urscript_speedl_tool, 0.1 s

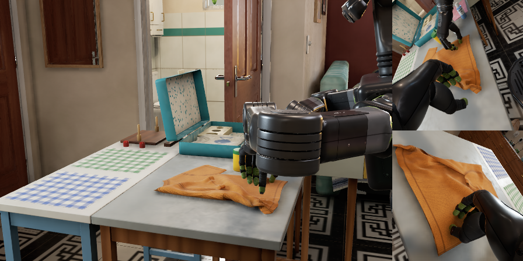R 207 445 1284, -2 100 0, -96 -2 -29, 21, tips 16 29 123, 21 64 125, 4 65 125, -13 60 122, -27 62 109. L 158 377 1055, 0 100 2, -7 2 -100, 39, tips 15 -20 125, 21 -74 125, 4 -74 125, -13 -74 122, -28 -76 109. Base. Camera 460, 0 22 98, 100 2 0

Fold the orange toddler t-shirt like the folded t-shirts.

speedl(in_tool([-0.005, 0.005, 0.009, 0.00, 0.00, 0.00]), a=5) # right
rq_move(194) # right
set_thumb([0.000, 0.000, 0.000]) # right
set_index([0.000, 0.000, 0.000]) # right
set_middle([0.000, 0.000, 0.000]) # right
set_ring([0.000, 0.000, 0.000]) # right
set_little([0.000, 0.000, 0.000]) # right
speedl(in_tool([0.016, -0.020, 0.036, 0.05, -0.01, 0.33]), a=5) # left
rq_move(144) # left
set_thumb([0.000, 0.000, 0.000]) # left
set_index([0.000, 0.000, 0.000]) # left
set_middle([0.000, 0.000, 0.000]) # left
set_ring([0.000, 0.000, 0.000]) # left
set_little([0.000, -0.010, 0.000]) # left
set_base([0.000, 0.000, 0.00])
